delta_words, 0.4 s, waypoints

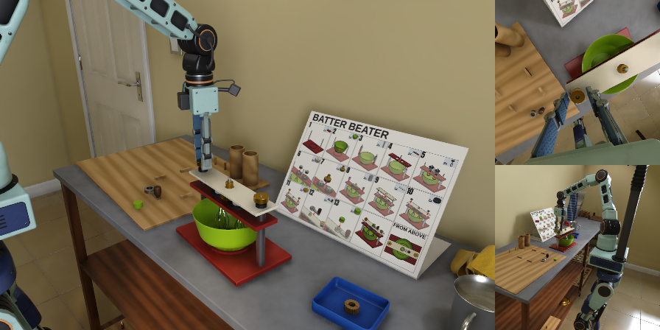R -110 362 903, 0 100 1, 38 1 -92, 43. Base. Camera 559, 0 39 92, 100 0 0

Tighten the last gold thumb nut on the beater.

R right 0 ccw 7 close 43 B500500500
